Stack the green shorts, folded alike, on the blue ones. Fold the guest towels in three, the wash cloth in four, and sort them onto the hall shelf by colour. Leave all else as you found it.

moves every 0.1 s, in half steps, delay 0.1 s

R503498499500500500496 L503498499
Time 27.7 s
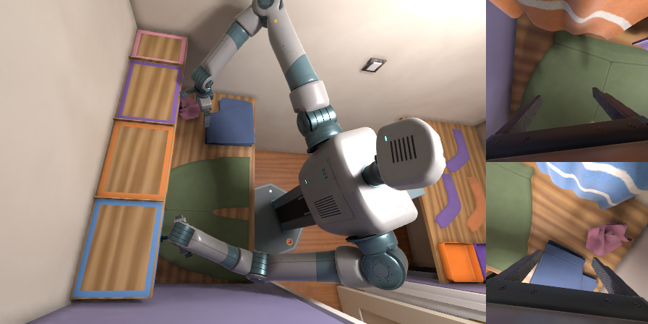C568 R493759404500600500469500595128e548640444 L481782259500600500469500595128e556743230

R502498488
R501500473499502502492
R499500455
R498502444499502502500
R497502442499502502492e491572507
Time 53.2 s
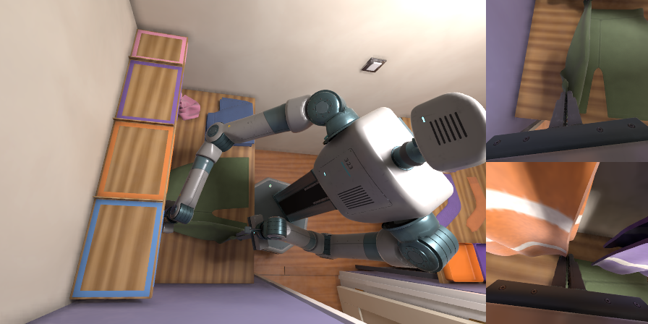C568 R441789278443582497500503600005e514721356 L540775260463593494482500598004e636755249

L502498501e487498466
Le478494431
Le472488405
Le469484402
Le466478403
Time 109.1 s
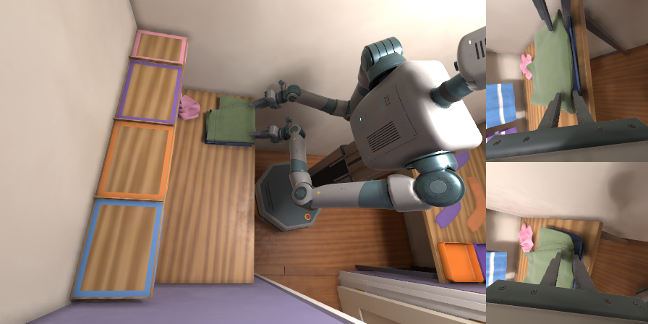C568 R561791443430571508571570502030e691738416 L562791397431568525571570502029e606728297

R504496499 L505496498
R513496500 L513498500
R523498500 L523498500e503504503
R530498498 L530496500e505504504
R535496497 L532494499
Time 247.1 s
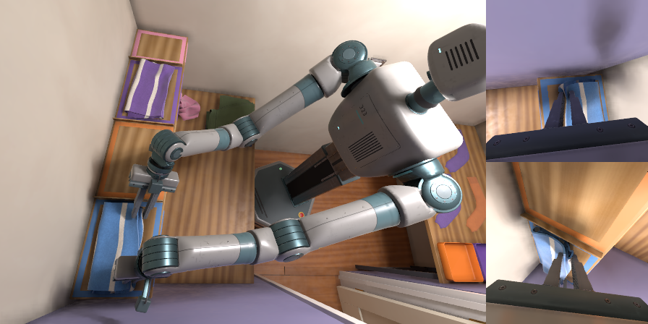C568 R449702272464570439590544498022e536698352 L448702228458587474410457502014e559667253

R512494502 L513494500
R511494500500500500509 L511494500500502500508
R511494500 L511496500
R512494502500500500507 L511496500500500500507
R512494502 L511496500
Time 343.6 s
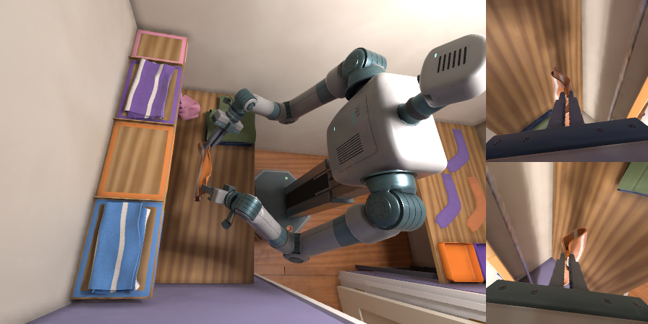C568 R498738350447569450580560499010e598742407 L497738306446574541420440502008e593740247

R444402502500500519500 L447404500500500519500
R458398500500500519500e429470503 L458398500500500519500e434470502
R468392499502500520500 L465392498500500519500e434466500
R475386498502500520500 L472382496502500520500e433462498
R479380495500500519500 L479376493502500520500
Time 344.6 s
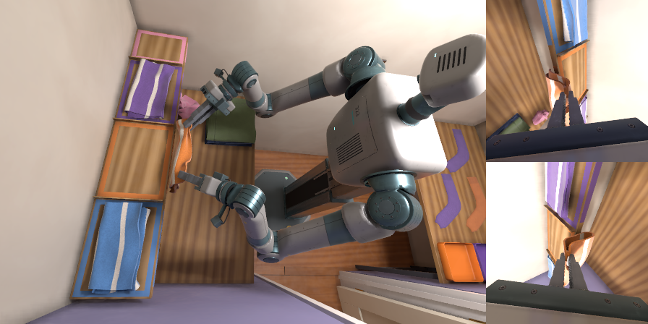C568 R480689348430552451560580499010e565727404 L479689304427555541440420502008e562724249

R436424488 L434428489
R413434488 L414440491e436436501
R396444489500500500500 L399448492500500500500
R391460491498500499500 L394462492501500498500
R393476492499500497500 L398474496501500496500
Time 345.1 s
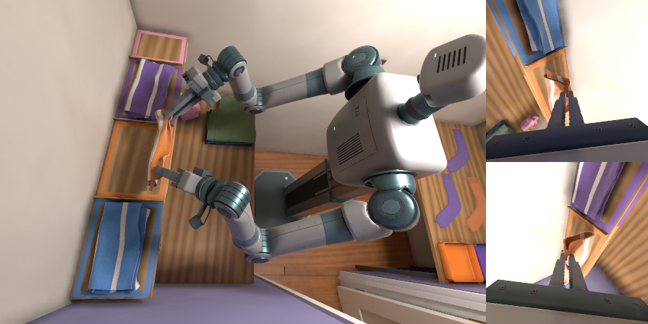C568 R466674346428549450557582500010e549713400 L465675303425552541443418502008e548711249

R398492494498500493500 L402490495501500492500
R400502494500502487500e452434487 L403502498500500487500
R402514495499502485500 L403514498499498485500
R401522497499502485500 L405522498499498485500
R417526500500500487500 L418524497500498487500
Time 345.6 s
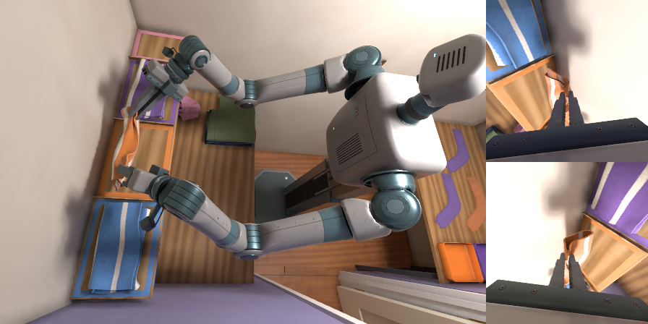C568 R439671344433555450563577499010e538698396 L438672301431559541436423502008e536697253

R437524503500502489500 L437520497499500491500
R467516503 L465512498499500496500
R489506502
L502500501500498500500
hold
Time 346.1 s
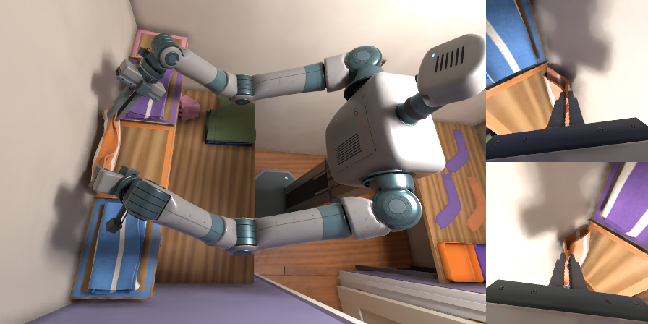C568 R425676344437559450569573499010e533690394 L425676301435564541431428502008e531689256

hold
R502500501501500498500
hold
hold
hold
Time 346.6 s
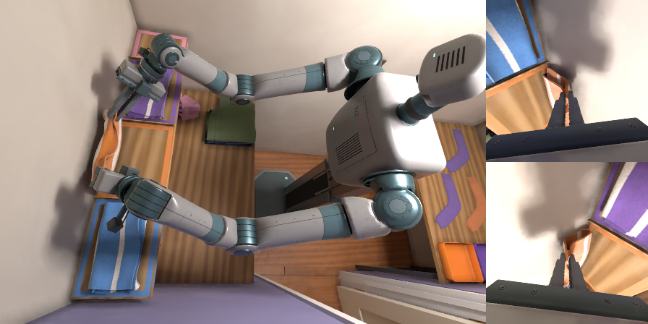C568 R425676344437559450569572499010e533689394 L425676301434563541431428502008e531689256

hold
hold
hold
hold
R508504501499498496500 L505506498501500498500
R514512503500498494500 L510514497499500496500
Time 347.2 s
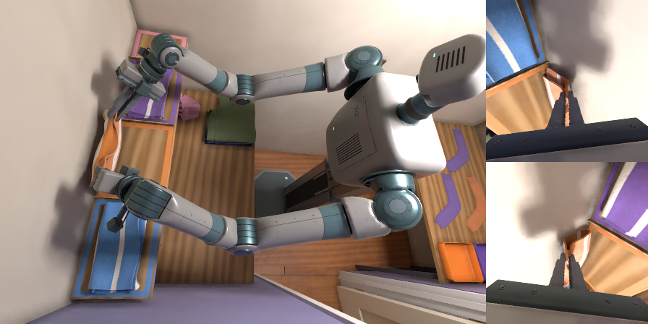C568 R425676344437560451569572499010e532689394 L425676301434563541431428502008e531689256

R522522504500500489500 L517526495501502492500
R528532504500500487500 L523534495500502487500
R533536503498500487500 L527538495500500487500
R535538502498498487500 L530538498500500487500
R537538503498500487500 L534536499500500487500
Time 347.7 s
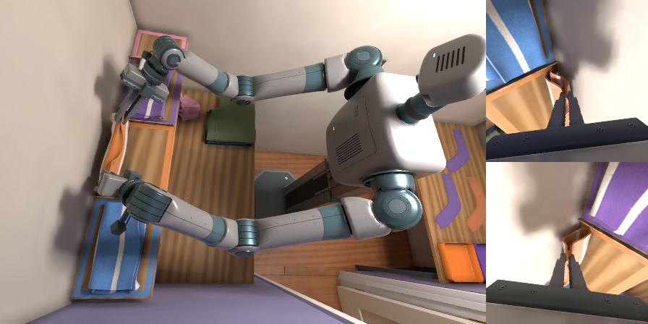C568 R429681344441563450573568499010e534692394 L428681300438567542427432502008e533691256

R535536502500500487500 L536534500500500487500
R536536500500500487500 L537534498500500487500
R536536500500500487500 L537534498500500487500e510514491
R536536500500500487500 L537536498500500489500
R536536500500500487500 L535536497498500489500
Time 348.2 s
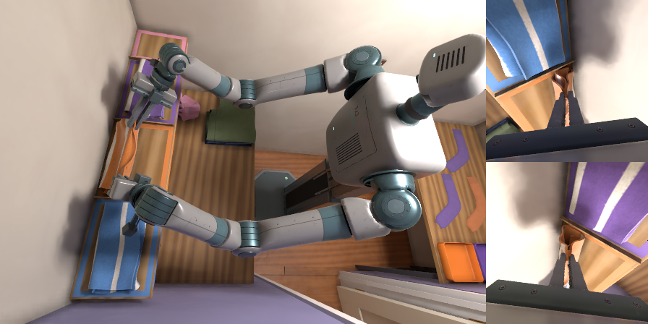C568 R437690344448569450580560499010e537697394 L435691299445572542421439501008e536696254

R536532500500500489500 L536534500500500489500
R537532503500500489500 L536532500500500489500
R539530503500500489500 L539530499500500489500
R542526502500500489500 L541526498500500489500
R538522501500500489500e510514508 L536522500499500491500
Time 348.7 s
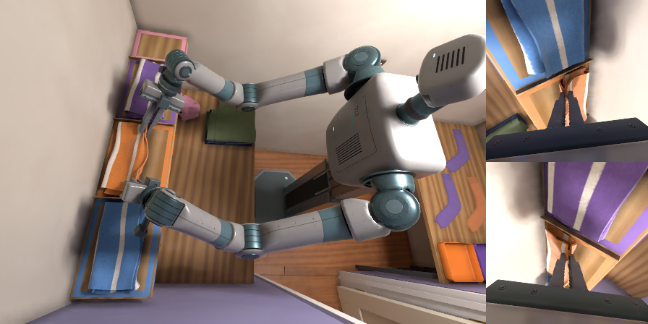C568 R444698344453572449584554499010e541703395 L442698299451576542416445501008e539701253

R529516502 L528516499498500493500
R518508502 L516508502
L508502501499500496500
R506500502501498498500
hold
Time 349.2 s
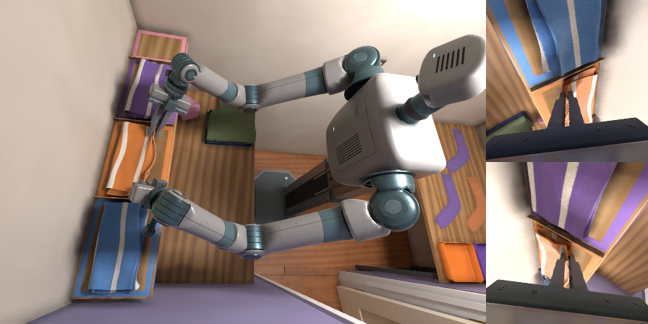C568 R450702344456574449587550498010e543706396 L448702299455579541414449502008e541704253

R504498501501500498500
hold
hold
R504496501500500500506 L506498502
R506494500500500500515 L508496501500500500506
R508494501500500500505 L510496501
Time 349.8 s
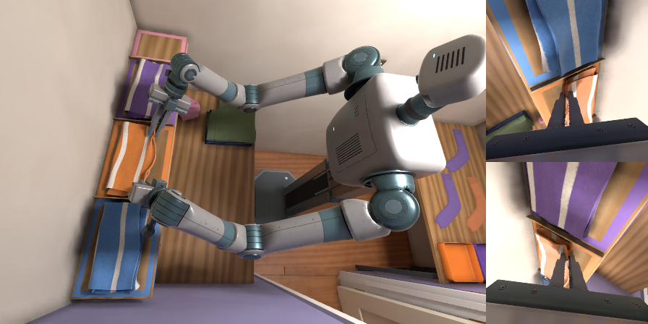C568 R450702344457575449587549499010e543706396 L448702299455579542413450502008e541704253

R508492501500500500495 L512494502500500500514
R508492501499500502506 L512492502
R508492501499500502509 L510492501500500500507
R508494501 L510494501
R507494498500502500507 L510496501500500500507
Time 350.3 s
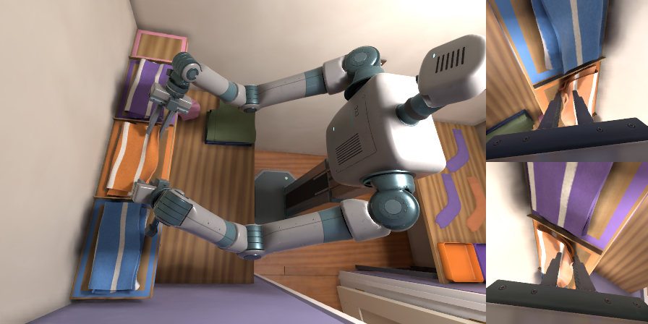C568 R451701344456574449587550499029e543706396 L450701299455579541413450502029e541704252

R507494498 L510496501
R509494499 L510494501
R515492501499500502500 L515492501499500502500
R519492500501500504500 L518494502501500504500
R527492503500500506500 L525492500500500506500
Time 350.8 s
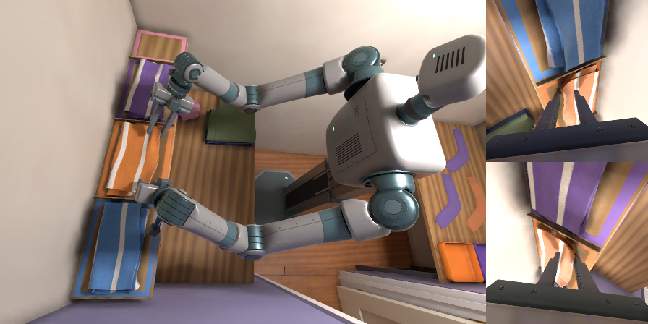C568 R453700344456574450587550498036e544707396 L452701299455579541413450502036e542705252

R533492503501500509505 L530490498499500508505
R535490504500498511500 L533488497500500511500
R535486502500498513500 L533486497502502513497
R533484503499498515497 L533482497503502516500
R530480504498500516500 L530478498503502516500
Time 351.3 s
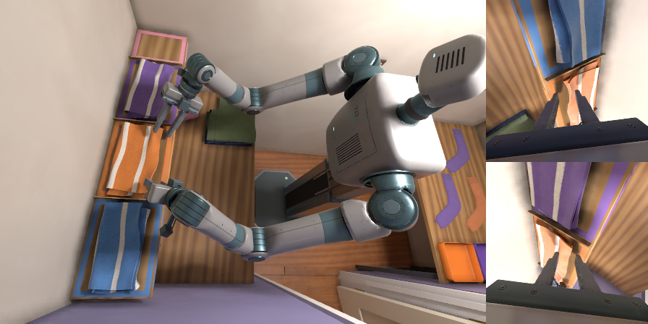C568 R459698345451571450583556498041e548712397 L458699299449576542417444502039e546710250

R530476506500500519500 L529474497502502518500
R528472506500498519500 L527472497502502518500
R528470506500498519500 L525468494502502518500
R523466506498498518500 L524466493502502518500
R520470505499500515500 L519470494503502516500
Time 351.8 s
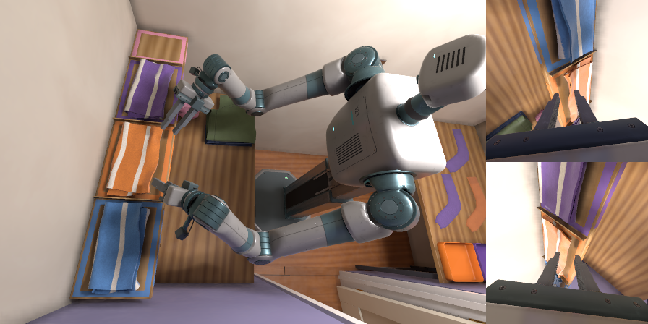C568 R465693346442563449574567499038e553717399 L464693298440567544426433502037e552715248

R515476505500500511500 L516476497502502511500
R509484503500500506500 L509484499
hold
hold
hold
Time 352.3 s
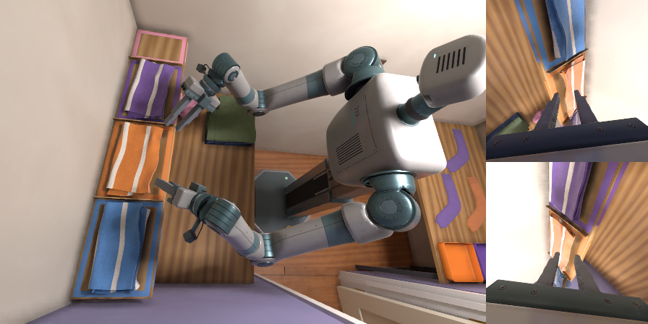C568 R468688346437558449568573499038e555719401 L467689297435562545432427501037e554717246

hold
hold
R504496499 L506496500
hold
hold
hold
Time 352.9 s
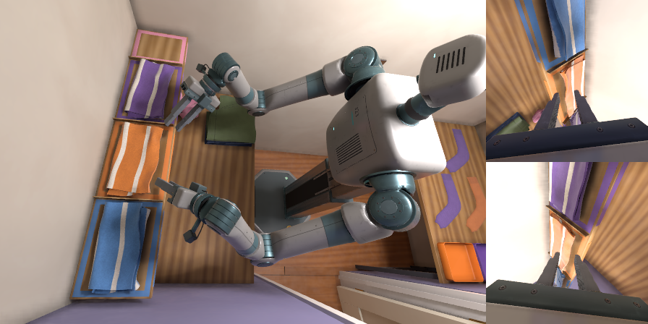C568 R468688346437558449568573498038e555719400 L467689297436562545431427501037e554717246

R509504518499498502500 L509508503504504499504
R515514535498498506500 L517516506511510498503
R522526559497496509500 L527530507522516493500
R528534571496496511500 L535536510529522491500
R531540579496494511500 L538540511533524490500
